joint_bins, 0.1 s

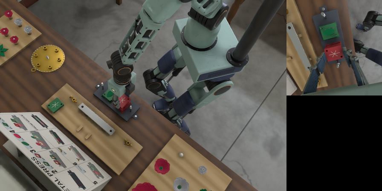R joints -33 33 -16 127 22 23 55, 388 121 826, 0 0 -100, -83 -55 0, 55. Torso joints 355. Base. Camera 517 616 1909, -18 -40 -90, -96 29 6

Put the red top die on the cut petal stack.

128 129 129 128 128 127 127 90 128 128 128 128
